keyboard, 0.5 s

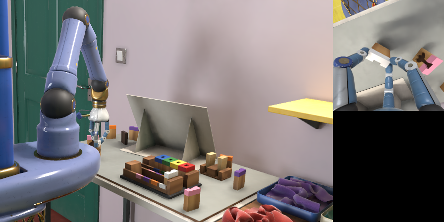R -274 485 1634, -1 100 -3, 0 3 100, 36, tips 0 -56 148, 8 7 148, -8 6 148. Base. Camera 574, 1 20 98, 100 -6 0

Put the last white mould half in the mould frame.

> d25 r57 s24 e4 x15
